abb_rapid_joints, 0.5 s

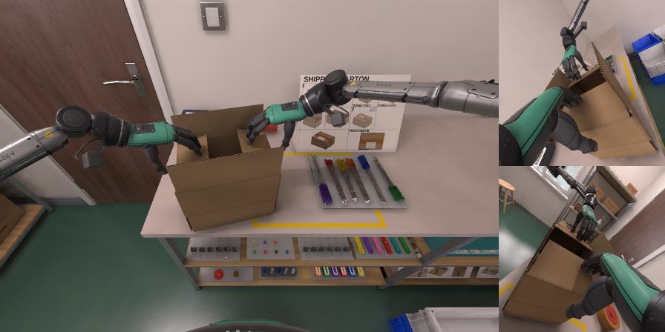R joints 97 32 -116 67 -16 54 90, 541 -51 1036, -1 30 -95, -2 95 30, 83, tips 15 -3 125, 21 96 126, 4 94 125, -12 97 122, -27 95 107. L joints 41 65 -45 106 -73 49 134, 470 177 1038, 13 -27 -95, -40 86 -30, 83, tips 15 2 125, 21 -96 125, 4 -95 126, -13 -97 122, -28 -97 106. Torso joints 359. Base. Head 0 45. Camera 94 0 1417, 69 0 -73, 0 -100 0
T_ROB_R: MoveAbsJ [96.7,31.6,-115.9,67.2,-16.4,53.9,90.5], vmax, fine, tool0;
T_ROB_R: g_MoveTo 82.7;
T_ROB_R: Set_thumb [14.9,-2.8,124.8];
T_ROB_R: Set_index [21.1,95.9,125.7];
T_ROB_R: Set_middle [3.8,93.9,125.2];
T_ROB_R: Set_ring [-12.5,96.5,121.6];
T_ROB_R: Set_little [-27.3,95.4,106.8];
T_ROB_L: MoveAbsJ [40.9,65.5,-44.7,106.2,-73.4,48.7,134.4], vmax, fine, tool0;
T_ROB_L: g_MoveTo 82.7;
T_ROB_L: Set_thumb [14.7,2.5,124.5];
T_ROB_L: Set_index [20.7,-95.8,125.3];
T_ROB_L: Set_middle [3.7,-94.6,125.6];
T_ROB_L: Set_ring [-12.6,-97.0,121.6];
T_ROB_L: Set_little [-28.0,-97.5,105.9];
Set_torso [359.2];
Set_base [0.0,0.0,0.0];
Set_head [0.0,45.0];

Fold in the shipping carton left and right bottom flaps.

T_ROB_R: MoveAbsJ [96.5,30.8,-116.5,66.9,-16.9,53.3,90.8], vmax, fine, tool0;
T_ROB_R: g_MoveTo 84.2;
T_ROB_R: Set_thumb [15.0,-2.8,124.8];
T_ROB_R: Set_index [21.1,95.6,125.6];
T_ROB_R: Set_middle [3.8,97.3,125.6];
T_ROB_R: Set_ring [-12.5,97.0,121.6];
T_ROB_R: Set_little [-27.5,96.7,106.1];
T_ROB_L: MoveAbsJ [37.3,67.2,-41.7,106.2,-66.8,46.4,128.6], vmax, fine, tool0;
T_ROB_L: g_MoveTo 83.4;
T_ROB_L: Set_thumb [14.6,2.0,124.6];
T_ROB_L: Set_middle [3.7,-96.5,125.6];
T_ROB_L: Set_ring [-12.6,-96.3,121.6];
T_ROB_L: Set_little [-28.1,-97.9,105.9];
Set_base [-0.1,0.0,0.0];
